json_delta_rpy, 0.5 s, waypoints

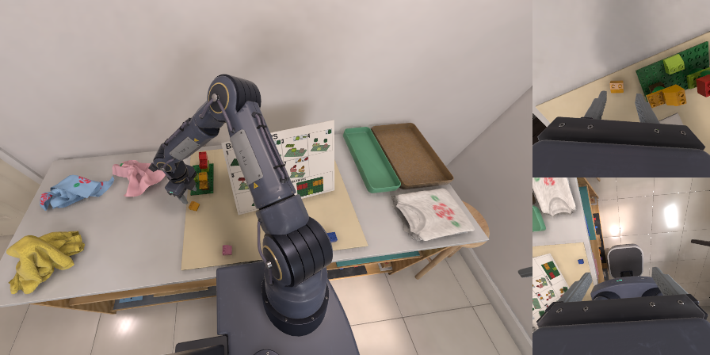R 375 32 485, 0 0 -100, 0 -100 0, 110. L -251 547 90, 0 0 -100, 48 88 0, 52. Base. Head 82 55. Camera -20 73 832, 8 57 -82, 99 -14 0

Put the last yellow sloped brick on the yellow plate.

{"right": {"position": {"x": 0.2, "y": -0.2, "z": -0.1}, "rotation": {"roll": 0.1, "pitch": 0.0, "yaw": 0.0}}, "left": {"position": {"x": -1.3, "y": -13.2, "z": -32.9}, "rotation": {"roll": -0.1, "pitch": -0.3, "yaw": 6.3}}, "base": {"forward": 0.0, "left": 0.2, "turn_left": 0.0}}
